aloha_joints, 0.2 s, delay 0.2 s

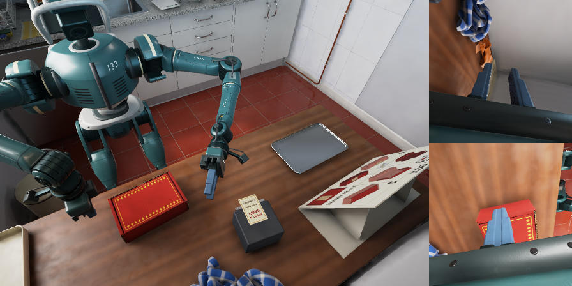R joints 118 24 -120 78 -61 79 -49, 535 -144 1000, 0 1 -100, -100 -6 0, 0. L joints 86 55 -98 93 -26 0 17, 645 171 1020, 76 -62 -19, 8 -19 98, 28. Torso joints 356. Base. Camera 963 12 1637, -58 32 -75, 47 88 1
[1.509, 0.953, -1.712, 1.630, -0.446, -0.004, 0.301, 0.25, 2.053, 0.423, -2.100, 1.369, -1.066, 1.372, -0.853, 0.00, 0.356, 0.000, 0.000, 0.000]

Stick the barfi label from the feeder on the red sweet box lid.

[1.388, 1.116, -1.631, 1.816, -0.172, -0.388, 0.096, 0.25, 2.051, 0.423, -2.101, 1.369, -1.067, 1.370, -0.852, 0.00, 0.357, 0.000, 0.000, 0.000]
